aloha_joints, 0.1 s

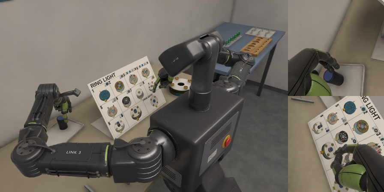R joints 89 81 -64 135 101 -73 12, 334 -225 1039, -3 -2 -100, 70 71 -4, 0, tips 33 78 94, 28 110 122, 5 40 64, -10 38 59, -22 38 55. L joints 88 45 -80 84 86 -61 3, 592 191 972, -1 0 -100, -81 59 1, 59, tips 15 -9 124, 23 -84 126, 6 -84 126, -10 -40 66, -21 -39 60. Torso joints 379. Base. Camera -255 497 1614, 60 -58 -55, -70 -71 -2
[1.528, 0.790, -1.405, 1.470, 1.499, -1.063, 0.056, 0.62, 0.015, -0.009, 0.124, 0.023, -0.084, 0.126, 0.006, -0.084, 0.126, -0.010, -0.040, 0.066, -0.021, -0.039, 0.060, 1.546, 1.406, -1.109, 2.363, 1.761, -1.278, 0.217, 0.00, 0.033, 0.078, 0.094, 0.028, 0.110, 0.122, 0.005, 0.040, 0.064, -0.010, 0.038, 0.059, -0.022, 0.038, 0.055, 0.379, 0.000, 0.000, 0.000]

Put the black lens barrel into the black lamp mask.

[1.515, 0.687, -1.382, 1.258, 1.540, -1.060, -0.095, 0.62, 0.015, -0.009, 0.124, 0.023, -0.084, 0.126, 0.006, -0.084, 0.126, -0.010, -0.040, 0.066, -0.021, -0.039, 0.060, 1.546, 1.407, -1.109, 2.364, 1.762, -1.277, 0.217, 0.00, 0.033, 0.078, 0.095, 0.028, 0.110, 0.122, 0.005, 0.041, 0.064, -0.010, 0.038, 0.059, -0.022, 0.038, 0.055, 0.379, 0.000, 0.000, 0.000]
